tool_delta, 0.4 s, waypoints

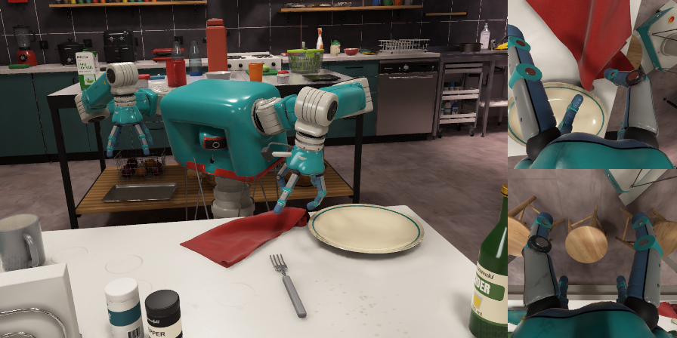R -375 324 1242, 0 100 0, 78 0 -62, 126, tips 0 -73 123, 72 0 123, 0 72 123, -72 0 123. L 87 360 887, -16 98 11, -83 -19 52, 47, tips 0 31 123, 96 0 108, 0 -30 123, -92 0 112. Camera 426, -1 31 95, 100 3 0

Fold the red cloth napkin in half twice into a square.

R500500499499500500500 L508519468510502473501t500500500i500500500m500500500r497500497
